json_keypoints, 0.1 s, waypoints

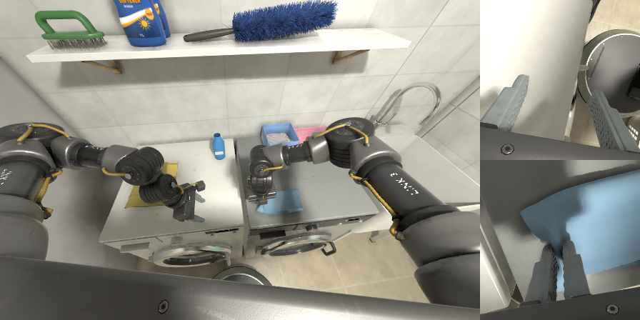R 453 -59 338, 8 -10 -99, 20 -97 11, 8. L 357 174 425, 13 -36 -92, -98 -20 -7, 64. Base. Head 5 50. Camera 127 7 1006, 64 6 -77, 9 -100 0
{"right": {"points": [444.0, -47.1, 456.8, 450.4, -45.0, 336.1, 456.1, -72.6, 339.3]}, "left": {"points": [341.0, 216.7, 536.1, 315.9, 165.8, 422.4, 398.2, 182.4, 427.9]}, "base": [0.0, 0.0, 0.000], "head": [0.089, 0.871]}

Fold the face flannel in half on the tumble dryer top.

{"right": {"points": [448.6, -65.9, 481.4, 453.4, -58.9, 360.8, 459.2, -86.7, 362.8]}, "left": {"points": [341.0, 216.6, 536.6, 316.0, 165.6, 422.8, 398.3, 182.2, 428.4]}, "head": [0.083, 0.873]}
